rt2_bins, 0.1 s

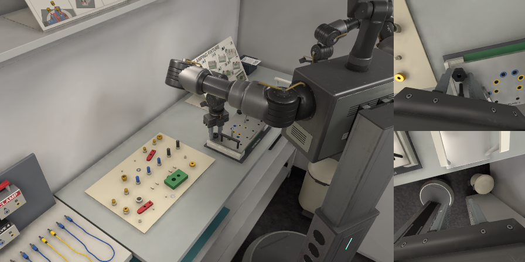R 428 -252 200, 0 0 -100, 50 -87 0, 44. L 469 255 70, 0 0 -100, 8 -100 0, 37. Base. Camera -552 832 1043, 70 -33 -63, -43 -90 0

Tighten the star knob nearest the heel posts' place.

0 128 128 128 128 128 128 153 128 128 128 128 128 169 168 128 128 128
